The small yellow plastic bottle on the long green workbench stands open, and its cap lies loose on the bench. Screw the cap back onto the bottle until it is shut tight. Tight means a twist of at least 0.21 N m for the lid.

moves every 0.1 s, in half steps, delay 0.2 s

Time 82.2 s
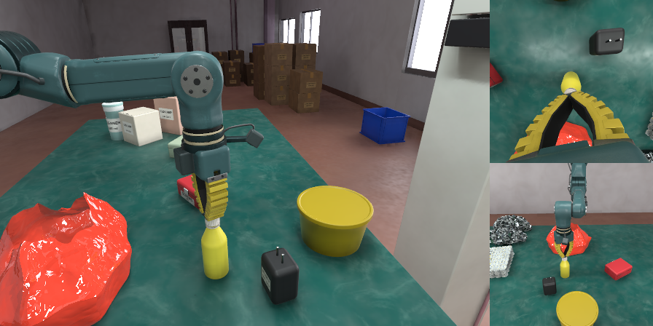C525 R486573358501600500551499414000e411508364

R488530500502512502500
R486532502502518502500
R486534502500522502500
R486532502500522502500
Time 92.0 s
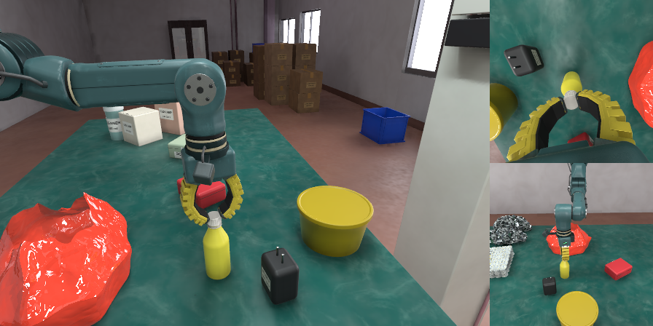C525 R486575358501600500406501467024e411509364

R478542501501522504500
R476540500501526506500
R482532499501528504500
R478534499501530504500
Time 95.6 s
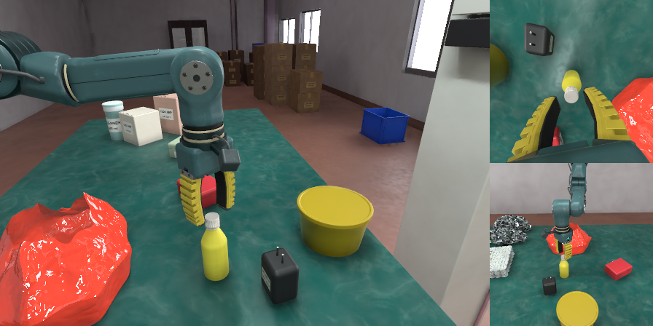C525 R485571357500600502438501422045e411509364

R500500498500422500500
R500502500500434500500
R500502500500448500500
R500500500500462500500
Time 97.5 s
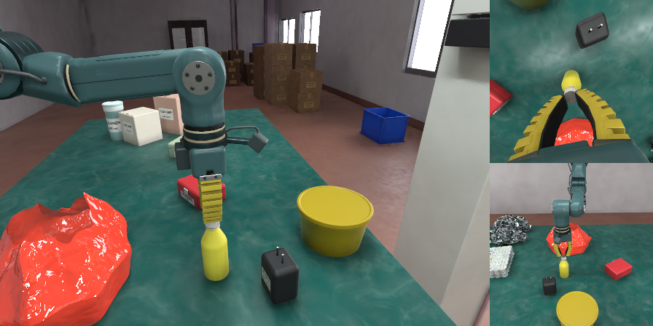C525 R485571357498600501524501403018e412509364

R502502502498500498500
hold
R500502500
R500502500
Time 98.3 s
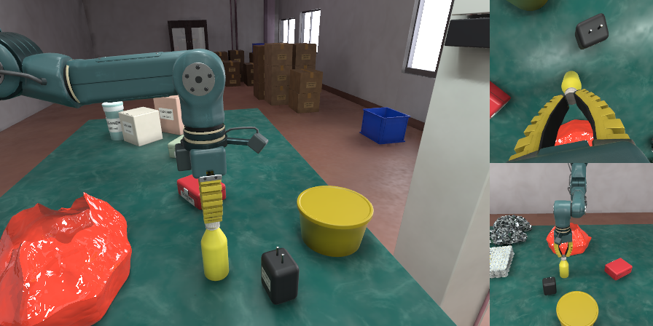C525 R486572357500600500524500403014e412509364

R494510499500500502500
R494514499
R492516501
R490518500
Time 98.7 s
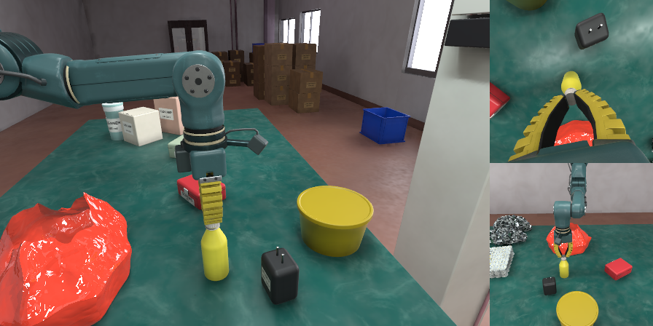C525 R486572357500600500524500403015e411509364

hold
hold
R486524500499504504500
R482530499499508506500
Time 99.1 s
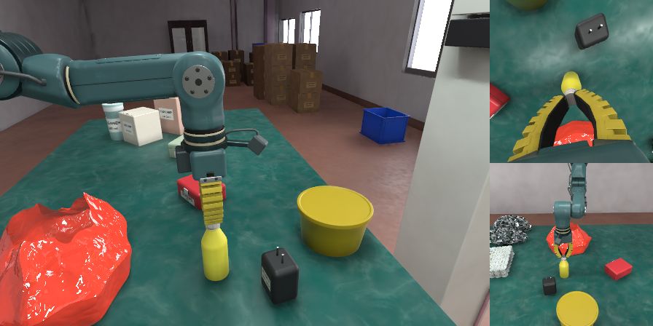C525 R486573357500600499523499403015e411509364

R478538501501514506500
R474544500501522506500
R472546500499530508500
R470548499499536508500
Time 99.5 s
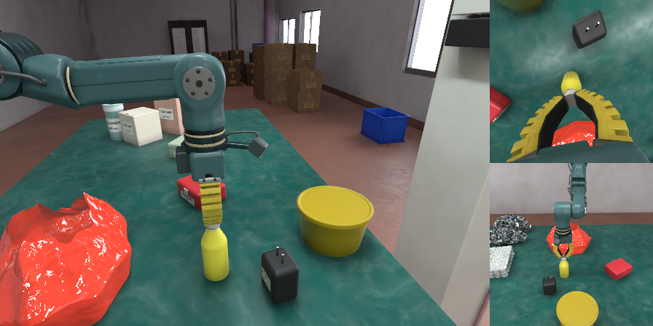C525 R486573357500600499517500401016e411509364

R472548500499538508500
R472548500501534508500
R472546500501522508500
hold
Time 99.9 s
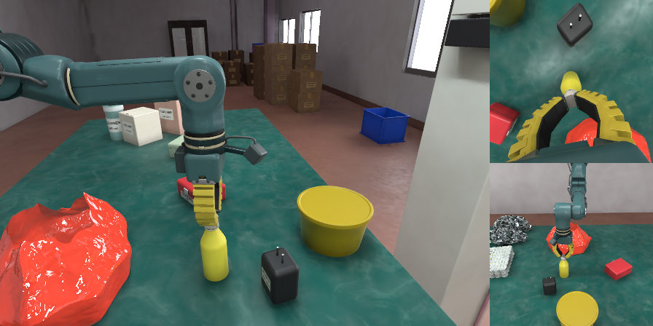C525 R485574357499600499493499400018e411509364

R473544502
R473544502501504506500
hold
R474542500501504506500
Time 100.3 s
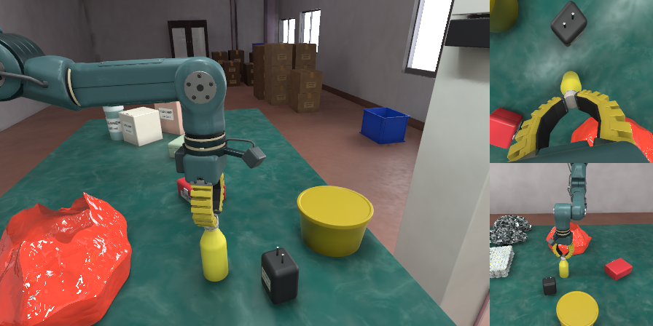C525 R485574357498600499487499401020e411509364

R476542500501510506500
R476542500501520506500
R476542500501526506500
R476542500501530504500
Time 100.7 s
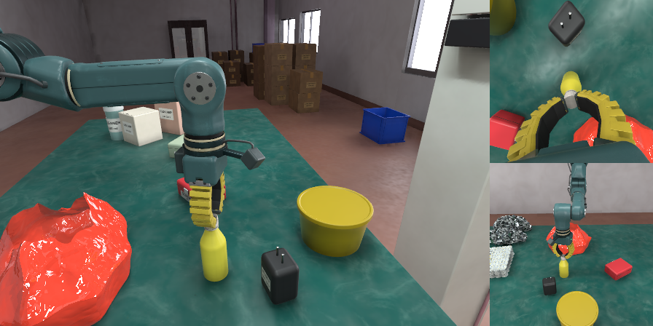C525 R485575357498600499482499402021e411509364

R478542501499528504500
R478540501499522504500
R478540501501514506500
hold
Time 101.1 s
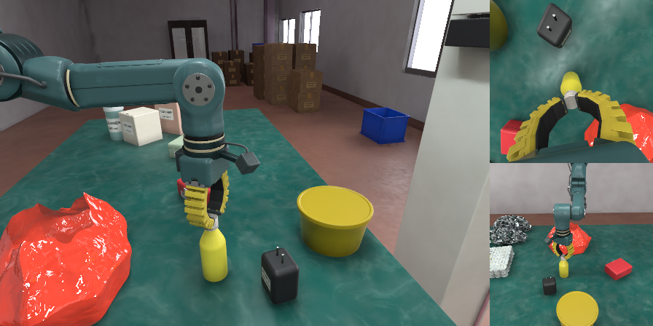C525 R485575356499600499465499406021e411509364

hold
hold
R479534503499502504500
R482528501
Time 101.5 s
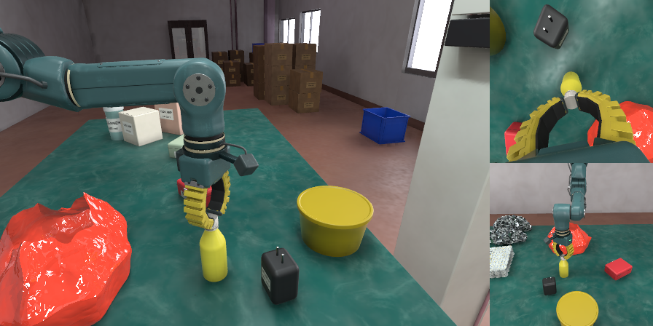C525 R485575356499600500461499408021e411509364

R486522502502500502500
R490516500
R490512500500500502500
R494510501500500502505
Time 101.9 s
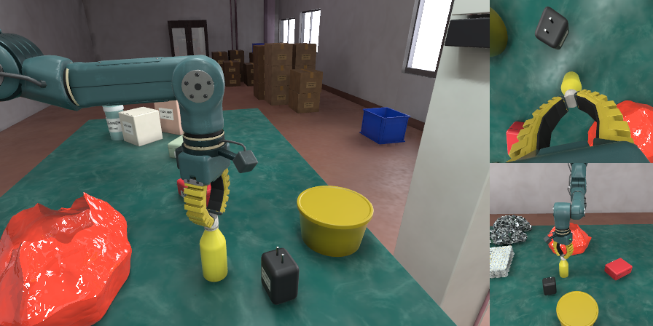C525 R485574356499600500460500408018e411509364

R496506499500500500506
R498498500500500500519
R498486500
R500476500500500500531
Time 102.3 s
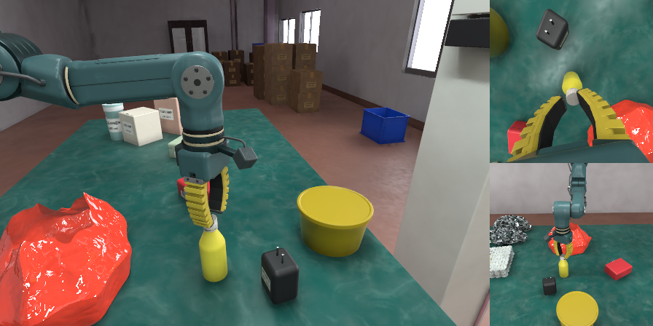C525 R485572356500600500460499408023e411509364

R500462500
R498454500500500500525
R500444500
R502436500500500500523
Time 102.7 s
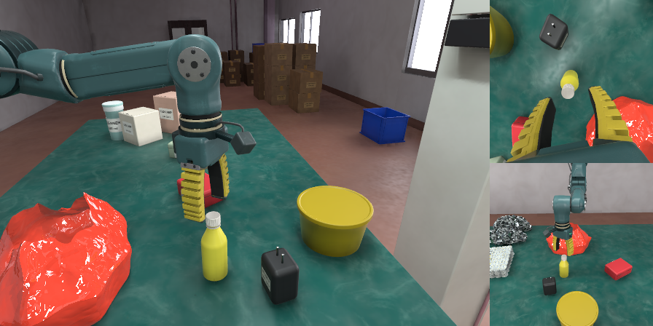C525 R485565356500600500460499408063e411508364

R502434498
R502436498
R500446498
R498456500
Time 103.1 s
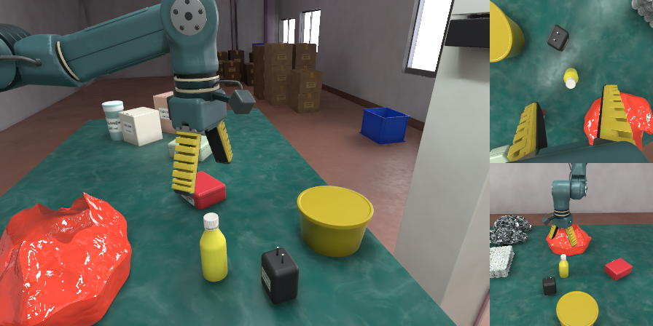C525 R485551356500600499460500408092e411506364

R498466502
R500476502
R502486500
hold
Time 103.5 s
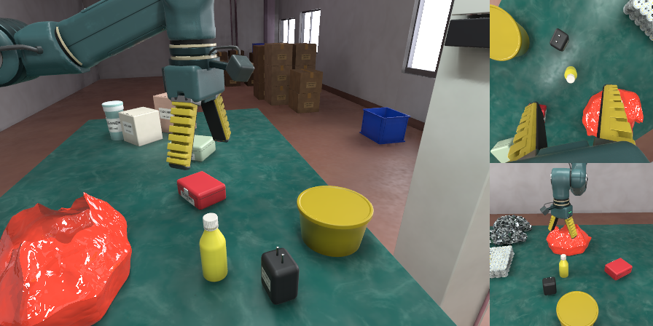C525 R485542356500600500460500408092e413504364

hold
hold
hold
hold
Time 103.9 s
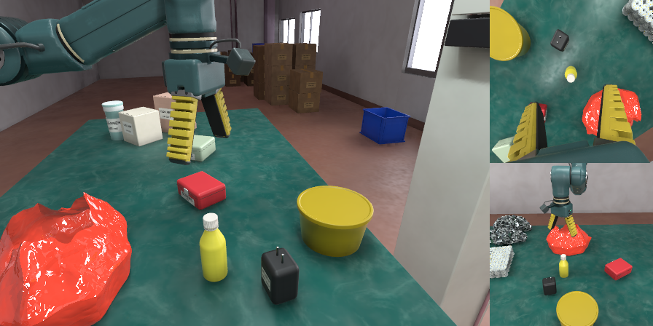C525 R485541356500600500460499408092e414504365

hold
hold
hold
hold
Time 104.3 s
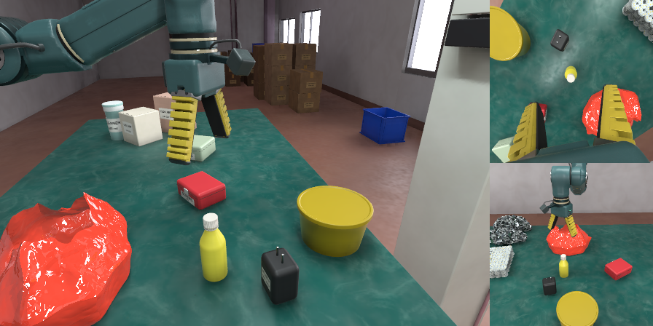C525 R485541356500600500460499408092e414504365

hold
hold
hold
hold
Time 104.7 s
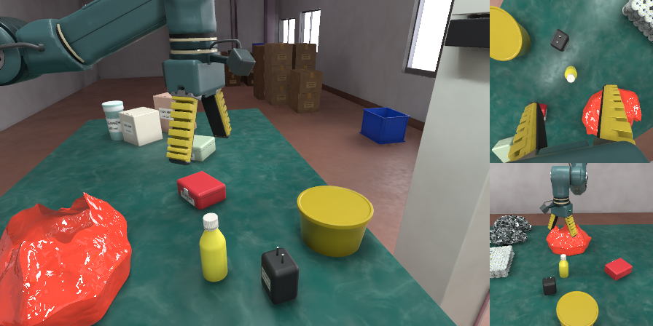C525 R485541356500600500460499408092e414504365

done
